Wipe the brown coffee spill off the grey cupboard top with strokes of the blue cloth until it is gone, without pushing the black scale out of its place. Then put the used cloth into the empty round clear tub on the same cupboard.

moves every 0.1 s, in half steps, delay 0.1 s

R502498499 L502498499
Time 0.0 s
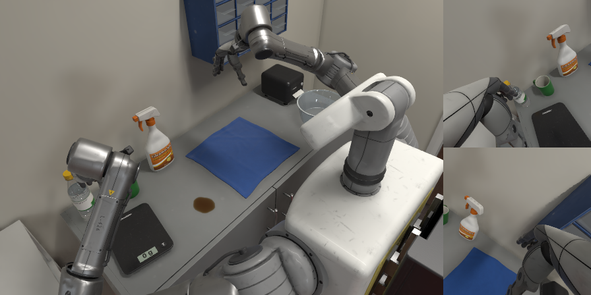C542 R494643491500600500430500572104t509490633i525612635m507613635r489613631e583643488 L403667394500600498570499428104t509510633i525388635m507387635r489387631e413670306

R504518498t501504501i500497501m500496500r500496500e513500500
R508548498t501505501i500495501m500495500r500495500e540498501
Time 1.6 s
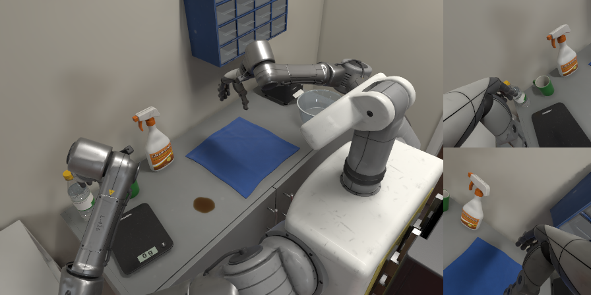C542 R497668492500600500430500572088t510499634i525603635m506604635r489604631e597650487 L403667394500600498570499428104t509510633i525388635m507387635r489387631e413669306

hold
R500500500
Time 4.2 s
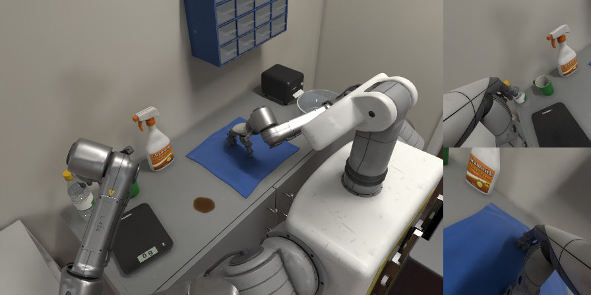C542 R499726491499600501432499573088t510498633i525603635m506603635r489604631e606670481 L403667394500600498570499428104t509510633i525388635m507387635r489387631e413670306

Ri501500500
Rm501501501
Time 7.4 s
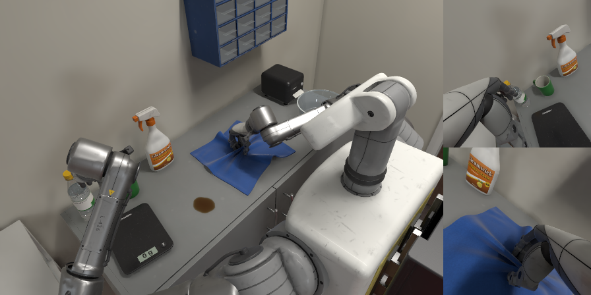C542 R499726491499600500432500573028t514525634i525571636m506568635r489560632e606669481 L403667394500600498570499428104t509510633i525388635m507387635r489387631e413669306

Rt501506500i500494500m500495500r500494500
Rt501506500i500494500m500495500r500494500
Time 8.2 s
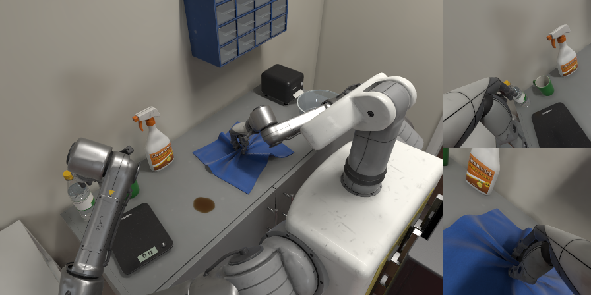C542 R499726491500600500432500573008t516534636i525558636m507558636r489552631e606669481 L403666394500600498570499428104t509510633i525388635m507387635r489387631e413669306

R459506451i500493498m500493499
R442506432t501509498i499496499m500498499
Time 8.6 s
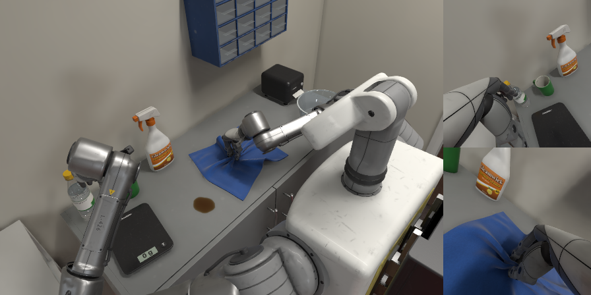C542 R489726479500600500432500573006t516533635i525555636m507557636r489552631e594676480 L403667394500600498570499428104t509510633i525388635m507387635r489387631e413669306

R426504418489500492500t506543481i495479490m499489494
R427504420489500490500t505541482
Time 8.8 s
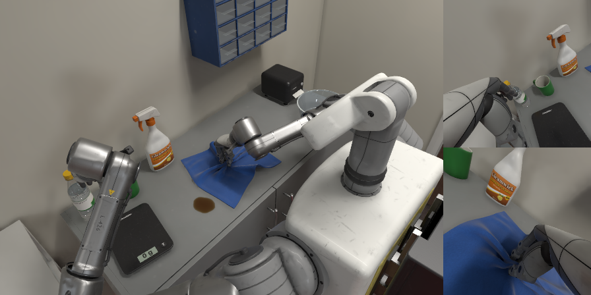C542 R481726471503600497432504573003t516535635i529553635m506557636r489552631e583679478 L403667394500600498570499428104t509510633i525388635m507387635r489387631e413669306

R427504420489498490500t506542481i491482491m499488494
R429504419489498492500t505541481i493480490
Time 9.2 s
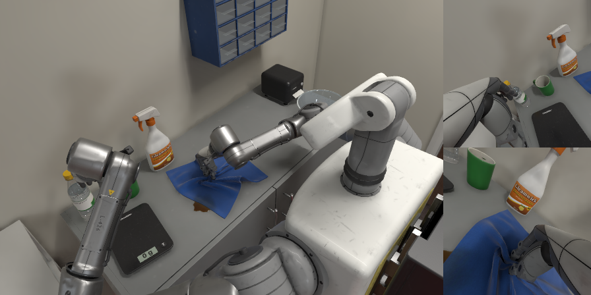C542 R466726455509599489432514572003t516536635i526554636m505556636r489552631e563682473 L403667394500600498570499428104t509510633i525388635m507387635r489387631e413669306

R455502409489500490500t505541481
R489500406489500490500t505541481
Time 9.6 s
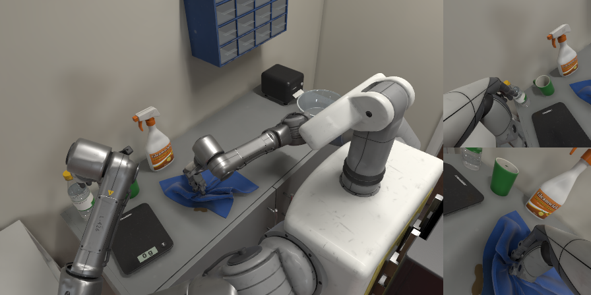C542 R462726438516597483433523571003t516536635i526554636m505556636r489552631e552684467 L402667394500600498570499428104t509510633i525388635m507387635r489387631e413669306

R554488408496500497500t505541481
R545488408t505541481
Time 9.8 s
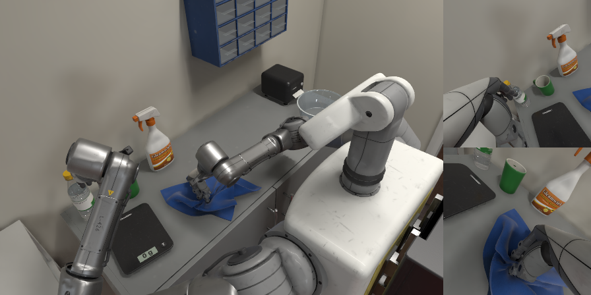C542 R468724427517597481434525570003t516536635i526554636m505556636r489552631e551689464 L403667394500600498570499428104t509510633i525388635m507387635r489387631e413669306

R525492417t505541481
R483500464t505541481
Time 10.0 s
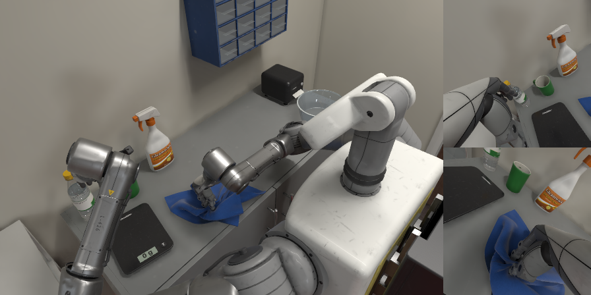C542 R471724418517597481434525570003t516536635i526554636m505556636r489552631e548692460 L403666394500600498570499428104t509510633i525388635m507387635r489387631e413669306

R447504518t505541481
R433506560t505541481
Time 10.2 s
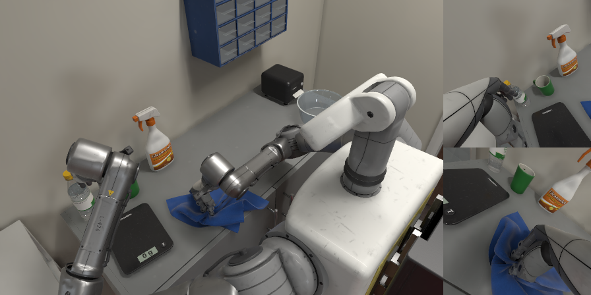C542 R465724418518597481434526570003t516536635i526554636m505556636r489552631e545690459 L403667394500600498570499428104t509510633i525388635m507387635r489387631e413669306

R441504581t505541481
R450504590t505541481
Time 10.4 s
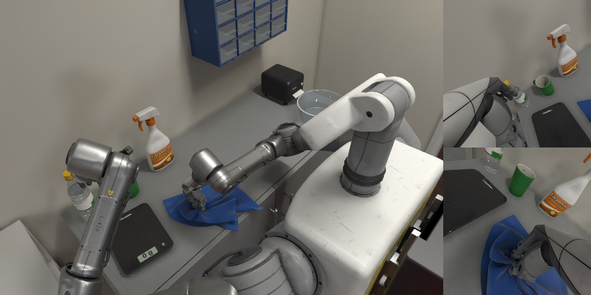C542 R459725426518596481434527570003t516536635i526554636m505556636r489551631e543688460 L403667394500600498570499428104t509510633i525388635m507387635r489387631e413669306

R465504576t505541481
R507510519t505541481
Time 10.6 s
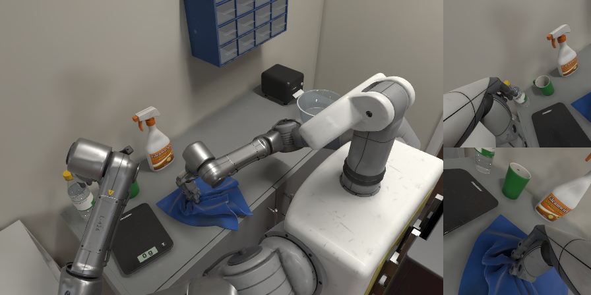C542 R454725435518596480434527570003t516536635i526554636m505556636r489551631e543685462 L403667394500600498570499428104t509510633i525388635m507387635r489387631e413669306

R547508460t505541481
R566500425t505541481
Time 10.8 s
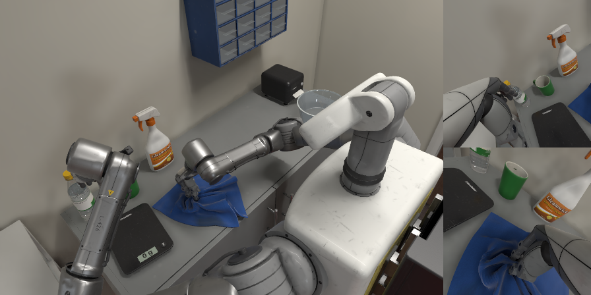C542 R458726432517597481434526570003t516536635i526554636m505556635r489551631e545687462 L403667394500600498570499428104t509510633i525388635m507387635r489387631e413669306

R565492418t505541481
R563490428t505541481
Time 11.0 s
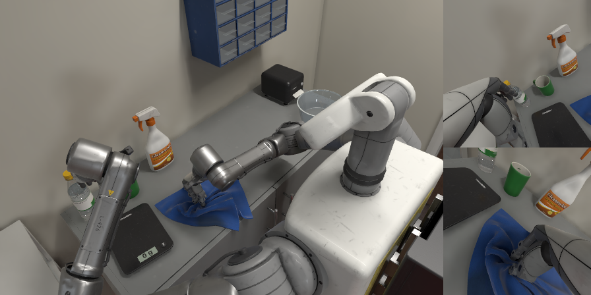C542 R464725423517597481434525570003t516536635i526554636m505556636r489551631e547691460 L403667394500600498570499428104t509510633i525388635m507387635r489387631e413669306

R555488452t505541481
R518494509t505541481
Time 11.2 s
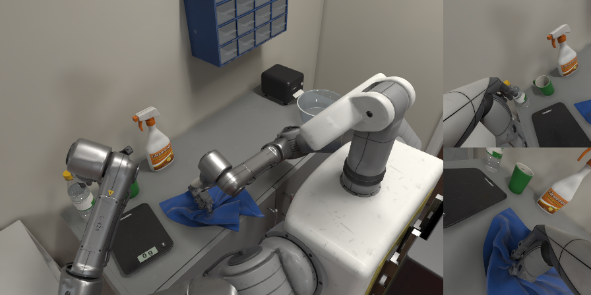C542 R470724418517597481434525570003t516536635i526554636m505556636r489551631e549694459 L403667394500600498570499428104t509510633i525388635m507387635r489387631e413669306

R476500562t505541481
R452504587t505541481
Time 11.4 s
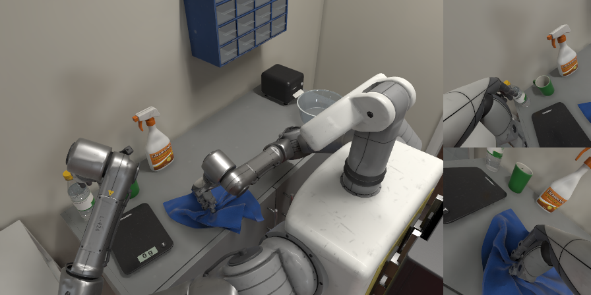C542 R468724423517597481434526570003t516536635i526554636m505556636r489551631e549692460 L403666394500600498570499428104t509510633i525388635m507387635r489387631e413669306

R448504586t505541481
R454504577t505541481
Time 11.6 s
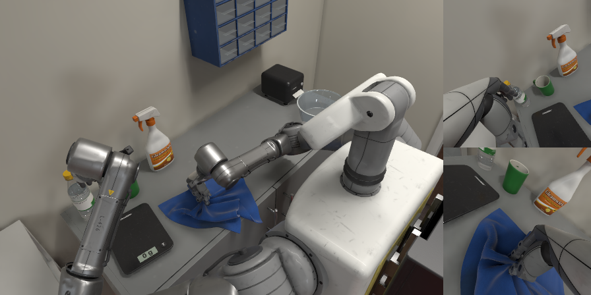C542 R462725432518596480434527570003t516536635i526554636m505556636r489551631e549689462 L403667394500600498570499428104t509510633i525388635m507387635r489387631e413669306

R465504561t505541481
R481502535t505541481
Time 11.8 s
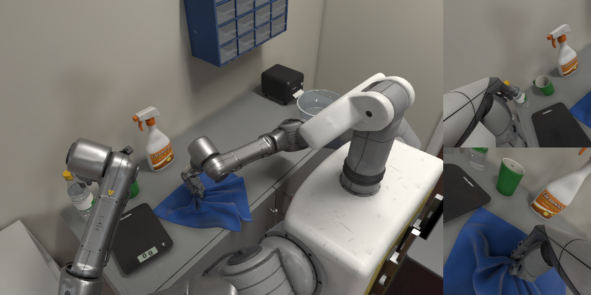C542 R458725439518596480434527570003t516536635i526554636m505556636r489551631e548687463 L403667394500600498570499428104t509510633i525388635m507387635r489387631e413669306

R495500513t505541481
R501500502t505541481
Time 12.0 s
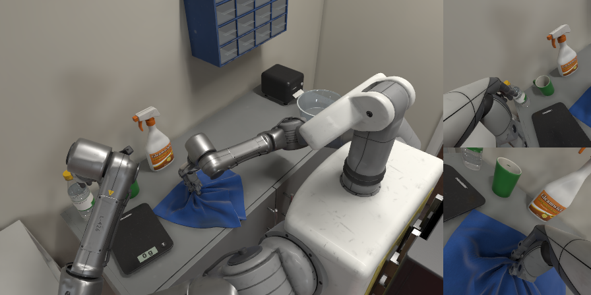C542 R457725441518596480434527570003t516536635i526554636m505556636r489551631e547687463 L403667394500600498570499428104t509510633i525388635m507387635r489387631e413669306

Rt505541481
Rt505541481
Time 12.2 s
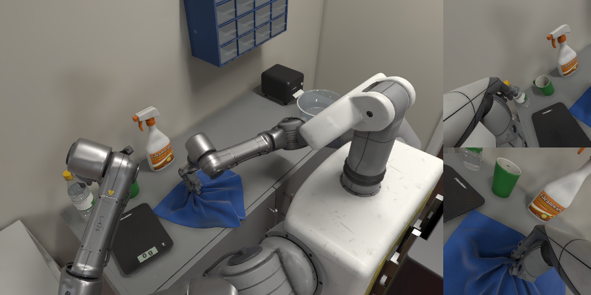C542 R457725441518596481434526570003t516536635i526554636m505556636r489551631e547687463 L403667394500600498570499428104t509510633i525388635m507387635r489387631e413669306

R514490511t505541481
R532474527t505541481
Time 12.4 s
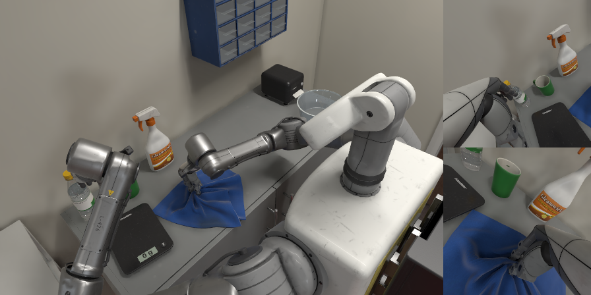C542 R457725441518597481434526570003t516536635i526554636m505556636r489551631e547687463 L403667394500600498570499428104t509510633i525388635m507387635r489387631e413669306

R549456543t505541481
R560444552t505541481e549468543
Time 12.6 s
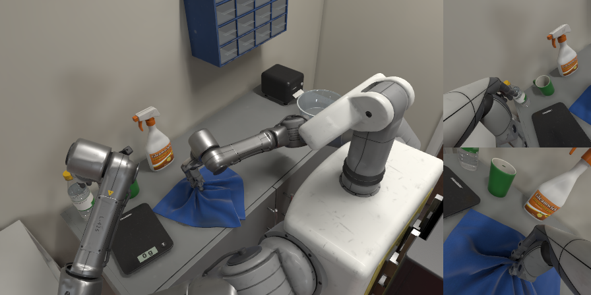C542 R462721446517597481434526570003t516536635i526554636m505556636r489551631e553685467 L403667394500600498570499428104t509510633i525388635m507387635r489387631e413669306

R565436558t505541481e554464545
R569432562t505541481e560462543
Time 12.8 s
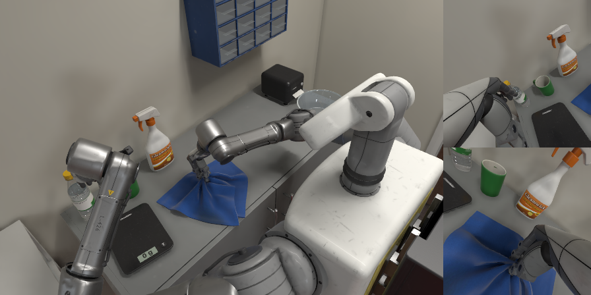C542 R468715452517597481434525570003t516536635i526554636m505556636r489551631e559681472 L403667394500600498570499428104t509510633i525388635m507387635r489387631e413670306

R572430563t505541481e565442549
R572432563t505541481e573426552
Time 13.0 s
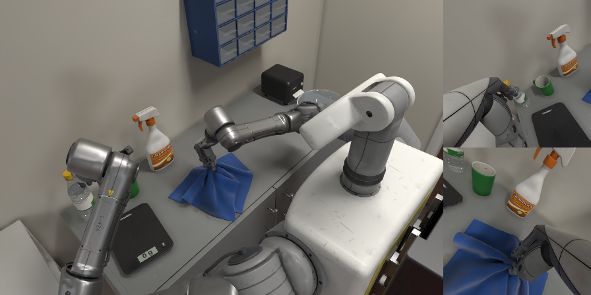C542 R475708458517597481434525570003t516536635i526554636m505556636r489551631e566676477 L403667394500600498570499428104t509510633i525388635m507387635r489387631e413669306

R573432565t505541481
R572434568t505541481
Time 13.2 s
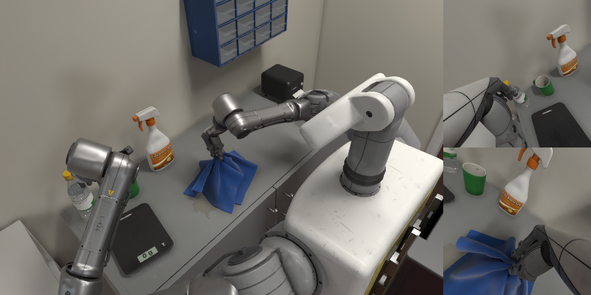C542 R483701465517597481434525570003t516536635i526554636m505556636r489551631e574669482 L403667394500600498570499428104t509510633i525388635m507387635r489387631e413669306

R572436568499502498500t505541481
R573436565502504499500t505541481
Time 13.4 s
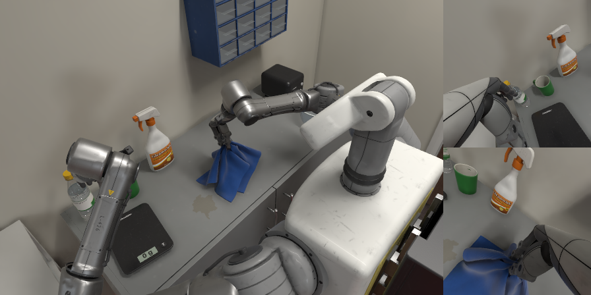C542 R490695472517597481434525571003t516536635i526554636m505556636r489551631e582665484 L403667394500600498570499428104t509510633i525388635m507387635r489387631e413669306

R572434563505508502500t505541481
R570432560505508502500t505541481
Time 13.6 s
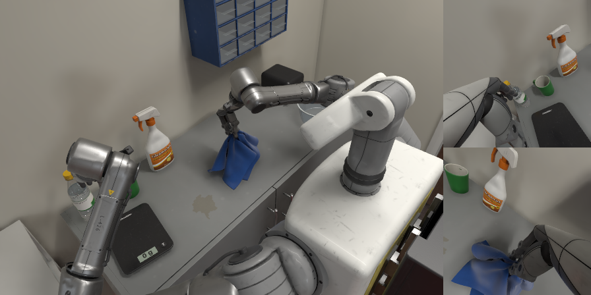C542 R497688479515597482435524573003t516536635i526554636m505556636r489551631e590660486 L403667395500600498570499428104t509510633i525388635m507387635r489387631e413669306

R570434560505508502500t505541481
R569436562505508502500t505541481
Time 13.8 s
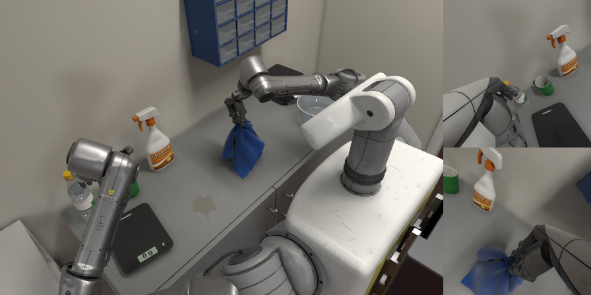C542 R504681485514598484437522575003t516537635i526555636m505556636r489551631e597655486 L403667394500600498570499428104t509510633i525388635m507387635r489387631e413669306

R569436562506510504500t505541481
R568434561506510504500t505541481
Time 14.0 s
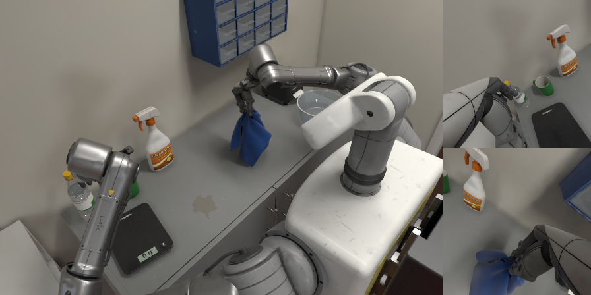C542 R511675492512598485439519577003t516537635i526555636m505556636r489551631e605651486 L403667395500600498570499428104t509510633i525388635m507387635r489387631e413669306

R570436560505508502500t505540481
R573438561505508502500t505540481i493479490
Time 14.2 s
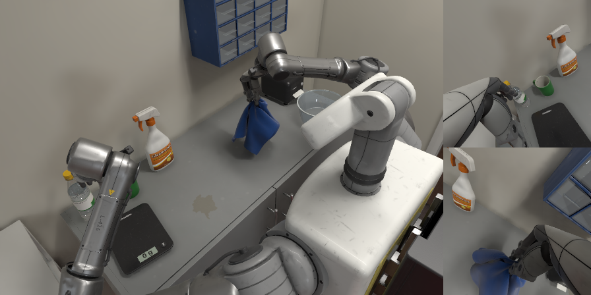C542 R518668499510599487441517579002t516537635i526555636m505556636r489551631e612646485 L403667395500600498570499428104t509510633i525388635m507387635r489387631e413669306

R577442561506508504500t505540481
R581446559506510504500t505540481
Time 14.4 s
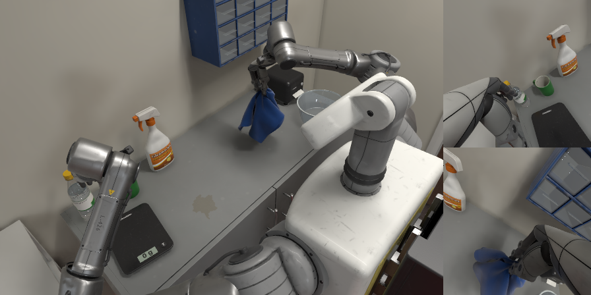C542 R526662505509599488443514581003t516537635i527555636m505556636r489551631e620641483 L403667395500600498570499428104t509510633i525388635m507387635r489387631e413669306

R586450557505510502500t505540481
R591456557507510501500t505540481m501488494
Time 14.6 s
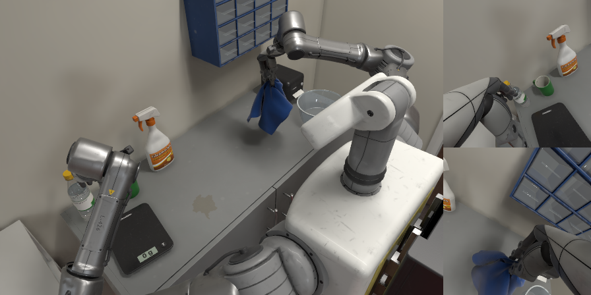C542 R535657511507599490446512583003t516537635i527555636m505556636r489551631e627637480 L403667395500600498570499428104t509510633i525388635m507387635r489387631e413669306

R593466556508508503500t505540481
R595476551506508504500t505540481e574466456
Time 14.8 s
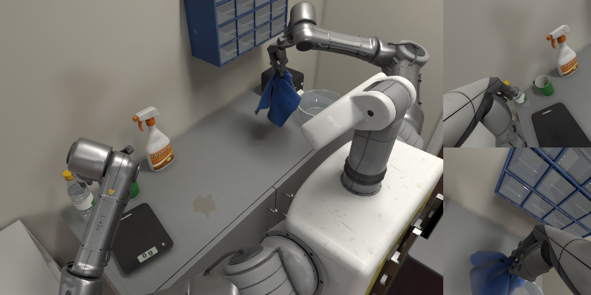C542 R544654518506600492448510585002t516537635i527555636m508557636r489551631e636632476 L403667395500600498570499428104t509510633i525388635m507387635r489387631e413669306

R599482546505510502500t505540481m498487493
R604486546505510502500t505541481e569458445
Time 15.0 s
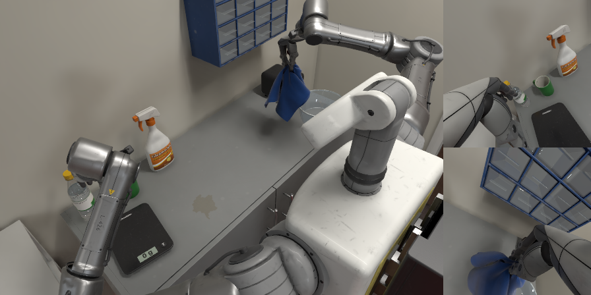C542 R554652523504600494451508587002t516537635i527555636m508557636r489551631e644627471 L403666395500600498570499428104t509510633i525388635m507387635r489387631e413669306

R605492544506508504500t505541481e562484449
R603498540506508504500t505540481e547530464
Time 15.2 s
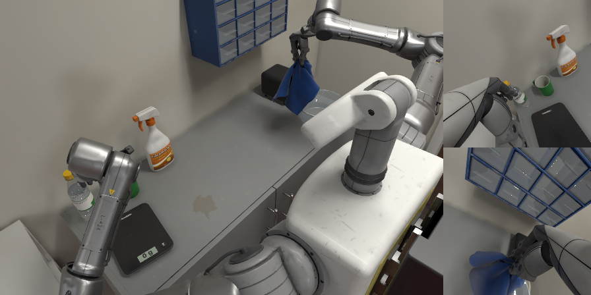C542 R565651528502600496453505588002t516537635i527555636m507557636r489551631e651625465 L403667395500600498570499428104t509510633i525388635m507387635r489387631e413670306

R599502537505508502500t505540481
R592504536505508502500t505540481
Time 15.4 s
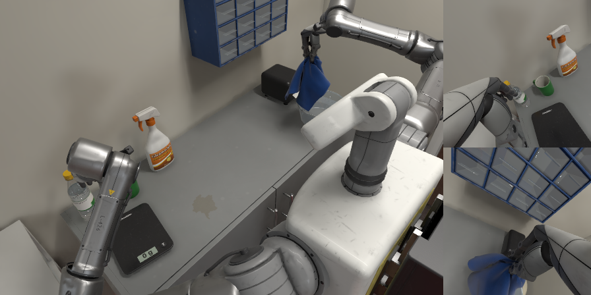C542 R575651533500600498455502590002t516537635i527555636m507557636r489551631e655631462 L403666394500600498570499428104t509510633i525388635m507387635r489387631e413670306

R575502529504508500500t505540481
R559502521504506498500t505540481 L500500496
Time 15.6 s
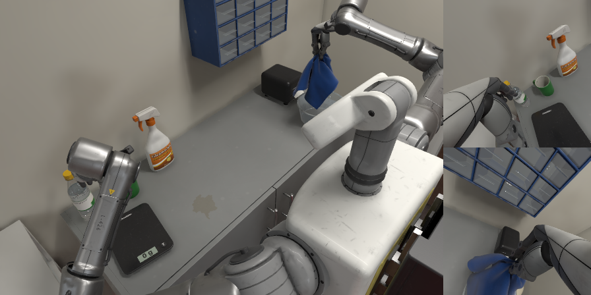C542 R583651536499600499458500591002t516538635i527555636m507557636r489551631e657637460 L403666395500600498570499428104t509510633i525388635m507387635r489387631e413670306

R536500510t505540481
R516500501t505540481
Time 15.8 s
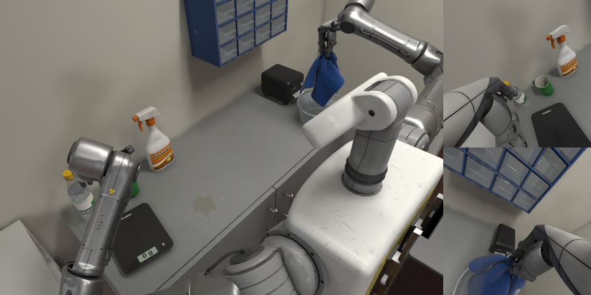C542 R588652538500600500459500591002t516538635i527555636m507557636r489551631e658639460 L403667395500600498570499428104t509510633i525388635m507387635r489387631e413670306

Rt505540481
R498498496500502500500t505540481 L499498498
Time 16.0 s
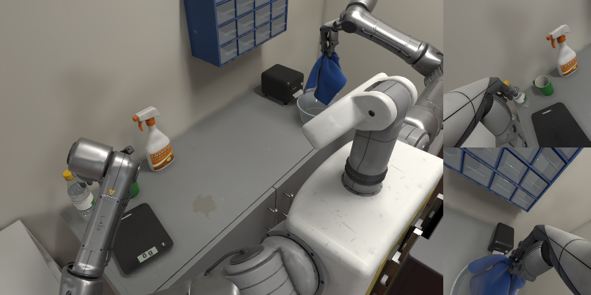C542 R588652538500600500459500591002t516538635i527555636m507557636r489551631e658639460 L403667394500600498570499428104t509510633i525388635m507387635r489387631e413670306

Rt505540481
Rt505540481 L501498497
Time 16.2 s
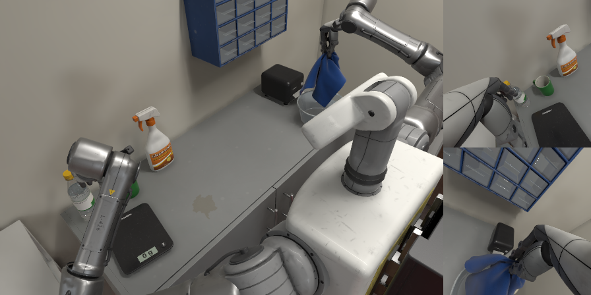C542 R588652538500600500459500591002t516538635i527555636m507557636r489551631e658639460 L403667395500600498570499428104t509510633i525388635m507387635r489387631e413669306

Rt505540481
Rt505540481
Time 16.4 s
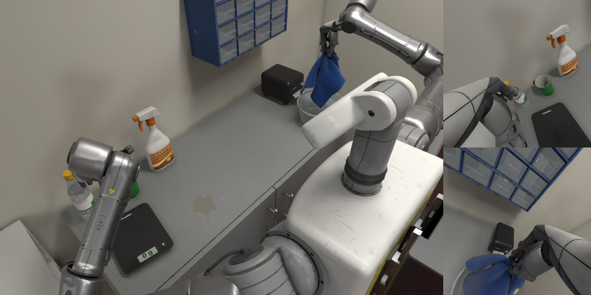C542 R588652538500600500459500591002t516538635i527555636m507557636r489551631e658639460 L403666395500600498570499428104t509510633i525388635m507387635r489387631e413669306

R500496496t505540481
R499496494t505540481
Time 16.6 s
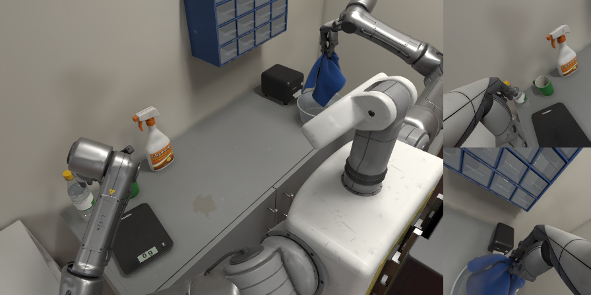C542 R588652538500600500459500591002t516538635i527555636m507557636r489551631e658639460 L403666395500600498570499428104t509510633i525388635m507387635r489387631e413670306

Rt505540481
Rt505540481
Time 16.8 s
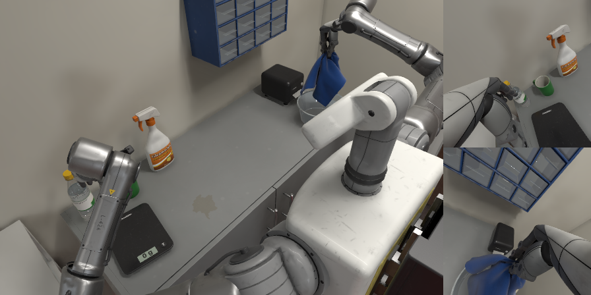C542 R588652538500600500459500591002t516538635i527555636m507557636r489551631e658639460 L403667395500600498570499428104t509510633i525388635m507387635r489387631e413670306

Rt505540481
Rt505540481
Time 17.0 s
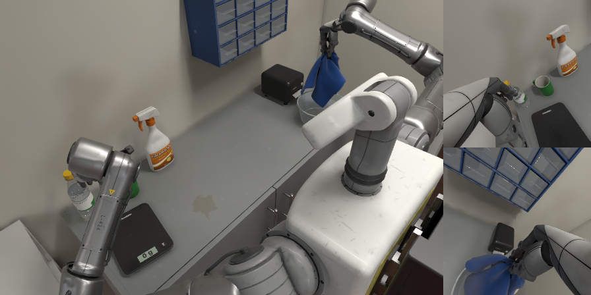C542 R588652538500600500459500591002t516538635i527555636m507557636r489551631e658639460 L403667395500600498570499428104t509510633i525388635m507387635r489387631e413670306

Rt505540481
Rt505540481
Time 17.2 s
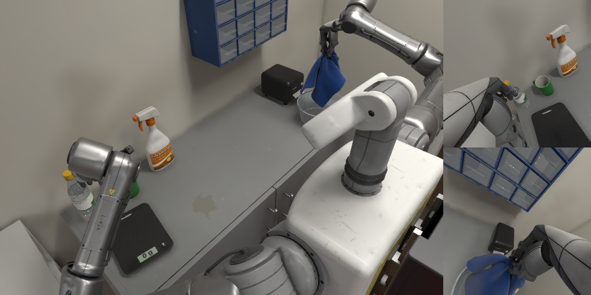C542 R588652538500600500459500591002t516538635i527555636m507557636r489551631e658639460 L403667395500600498570499428104t509510633i525388635m507387635r489387631e413670306

Rt505540481
Rt505540481
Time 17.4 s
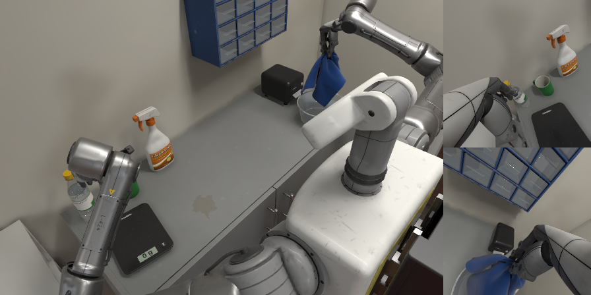C542 R588652538500600500459500591002t516538635i527555636m507557636r489551631e658639460 L403666395500600498570499428104t509510633i525388635m507387635r489387631e413670306

Rt505540481
Rt505540481
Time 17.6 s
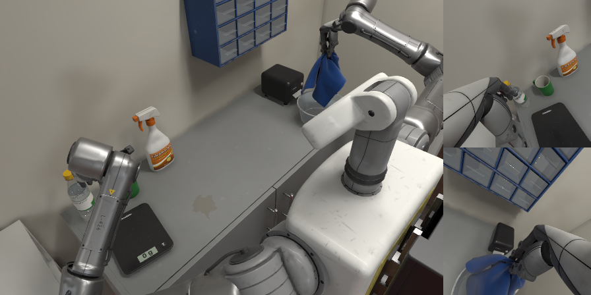C542 R588652538500600500459500591002t516538635i527555636m507557636r489551631e658639460 L403666395500600498570499428104t509510633i525388635m507387635r489387631e413670306

Rt505540481
Rt505540481
